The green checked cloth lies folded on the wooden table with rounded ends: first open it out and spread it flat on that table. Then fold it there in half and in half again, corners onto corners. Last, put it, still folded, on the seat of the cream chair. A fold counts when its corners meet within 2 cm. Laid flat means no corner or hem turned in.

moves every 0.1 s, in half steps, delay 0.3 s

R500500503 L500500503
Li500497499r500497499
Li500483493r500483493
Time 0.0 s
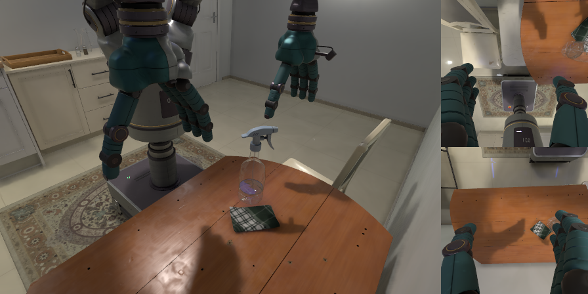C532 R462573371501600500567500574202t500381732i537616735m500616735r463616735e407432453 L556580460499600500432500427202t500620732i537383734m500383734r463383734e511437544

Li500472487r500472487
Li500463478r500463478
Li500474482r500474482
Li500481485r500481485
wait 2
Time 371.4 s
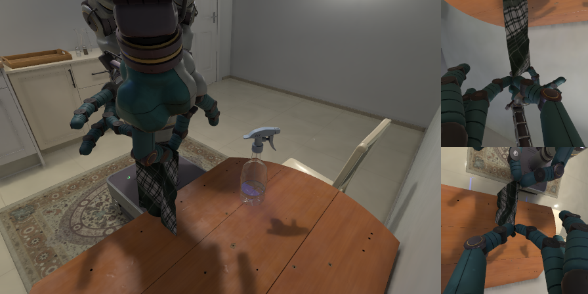C532 R469573366495591541549466580000t500484731i537624733m500512732r463624732e443476437 L444574391537509408593500537000t500512733i537376732m500485737r463376732e465472493

R528520537500488492500 L528522540501496501500e482492501
R529530539500492486500 L531532537501494501500e476504495
R529540539502494482500 L529542539500492500500e468514490
R526546539503494480500 L529548539501492499500e465524487
R528548537503494480500 L529550539501490499500e478532486
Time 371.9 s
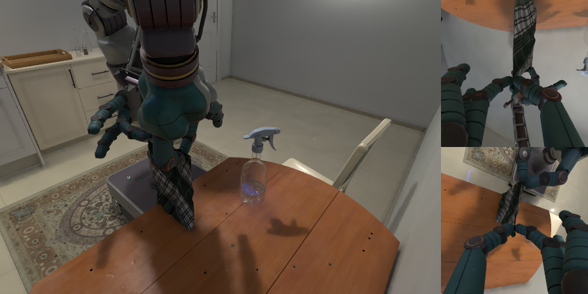C532 R476579373498591541538463585000t500484731i537624733m500512732r463624732e447472442 L450580398537509408593501537000t500512733i537376732m500485737r463376732e460472493

R528548537502496482500 L532548539500490500500
R529548539500498483500 L532552541500490500500e523550483
R528546540499498484500 L531548540500492500500e530550485
R531546540499498487500 L529550539e517546486
R528546540499498490500 L529550539500496500500t500489495i500501501m500519492e493538487
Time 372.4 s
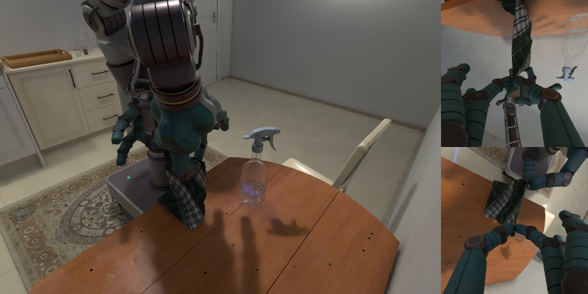C532 R484592383511589544527455585000t500484731i537624733m500512732r463624732e447469443 L459593408544509410590500544000t500512733i537376732m500485737r463376732e457481489

R529546539499500490500 L529548539500494500500t500488495m500521491e489540489
R525542534499500490500 L526544536t500487494m500523490
R522534529499500493500 L522534529501494499500t500485494m500525489
R514520520499498496500 L515522519i500499500
Lt500487494m500523490
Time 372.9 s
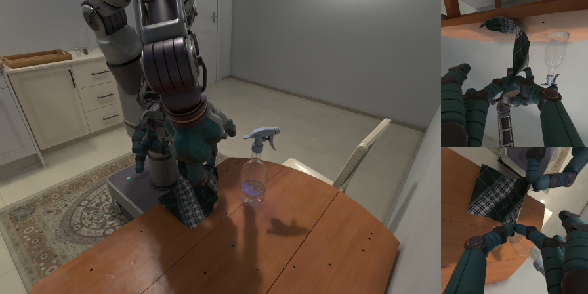C532 R491603391518588543522453586000t500484731i537624733m500512732r463624732e449468445 L466604416546509412588501547000t500512733i537377733m500485737r463376732e458492486

Lt500488495m500521491
Lt500492497i500502500m500516494r500501501
Li500501500m500515494
hold
Lr500499500
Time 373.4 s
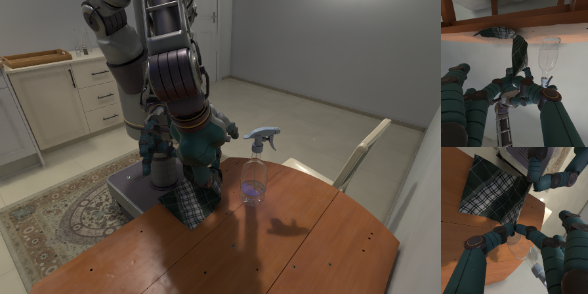C532 R493605394519588543521453586000t500484731i537624733m500512732r463624732e449468446 L468606418548509413588500548000t500512733i537377733m500485737r463376732e458494485

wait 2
R492504489504506501500 L492504491512502486500e497490503
R481510474510512502500 L482508479524504471500e490482504
R469518463514516503500 L474514464535506458500m500516493e479476504
R468522459517518503500 L469516460539510454500t500490496i500499499m500518493e477472505
R468526459518518504500 L468518461542512451500t500489495m500520491e469470505
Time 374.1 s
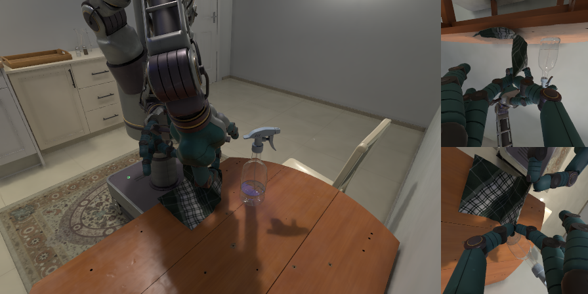C532 R492606392520588544523452585000t500484731i537624733m500512732r463624732e448471443 L467607417548510413588492547000t500512733i537377733m500484737r463375732e457493485

R468530461518516504500 L469522466542516454500t500488495m500522491
R469534466517514503500 L471524467539518457500t500487494m500523490e462474507
R469536468516514502500 L472526471539518460500t500486494m500525489e489484506
R472538471513514502500 L476528476536518462500e508492503
R476536476510512502500 L481528477533518465500e510496502
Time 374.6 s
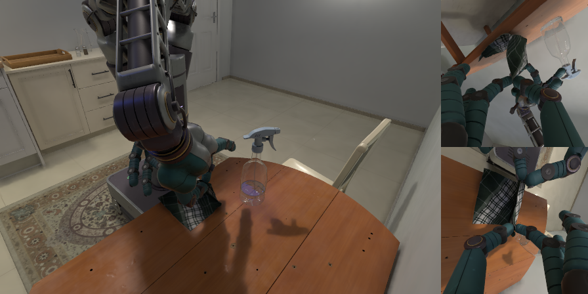C532 R484611382523581554536441572000t500484731i537624733m500512732r463624732e442491430 L460612407546520414577443528000t500512733i537376732m500485737r463375732e447488486

R480534483507510502500 L483530483529518469500e508500500
R483534486504508501500 L485530487526518472500e503500500
R486534488501508501500 L486528488524518473500e503500500
R487534490501506501500 L487528487523518472500e497500500
R487530490501506501500 L490524490522514476500e506502500
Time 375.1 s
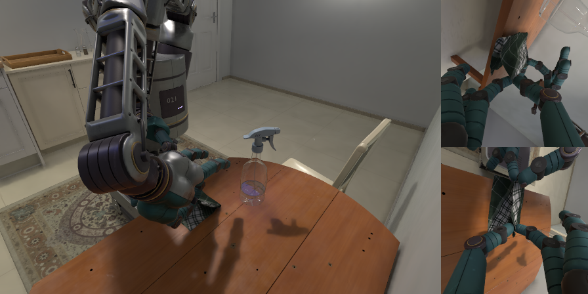C532 R478620375526576560545435562000t500484731i537624733m500512732r463624732e434508422 L454620401543531415555417498000t500512733i537376732m500485737r463375732e446488486

R489526491501504501500 L490522493517512480500e503500500
R493514496 L494512497510508490500
R499504501500502500500 L497504500
hold
Lt500489496i500501501m500520492r500501500
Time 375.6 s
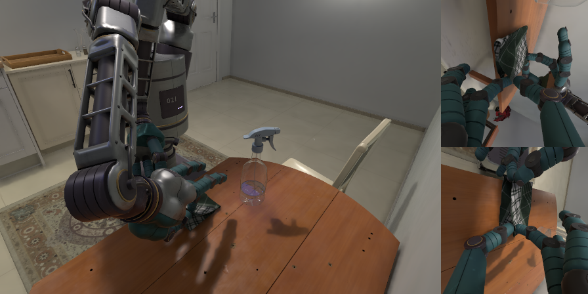C532 R475627371527575561548435558000t500484731i537624733m500512732r463624732e430518419 L451627397540537416534409476000t500512733i537376732m500485737r463375732e445489486

Lt500492497m500515494r500502500
Lr500501500
hold
Lr500499500
hold
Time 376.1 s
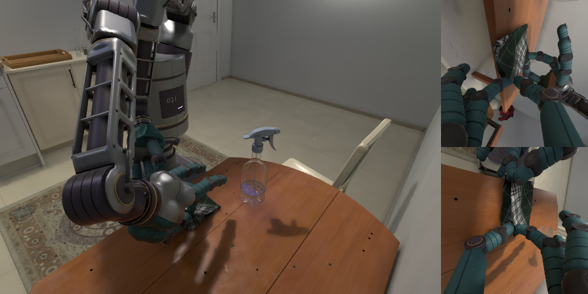C532 R475627371528575561549435558000t500484731i537624733m500512732r463624732e430518419 L451627397539538416534409475000t500512733i537376733m500484737r463377733e446489486

hold
Li500499500
hold
hold
hold
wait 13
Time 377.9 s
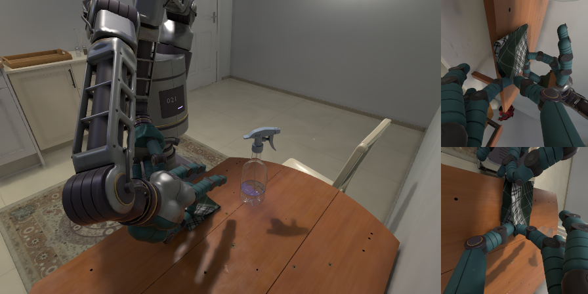C532 R475627371528575561549435558000t500484731i537624733m500512732r463624732e430518419 L451627397539538416534409475000t500512733i537375733m500484737r463376733e446489486

hold
hold
hold
hold
hold
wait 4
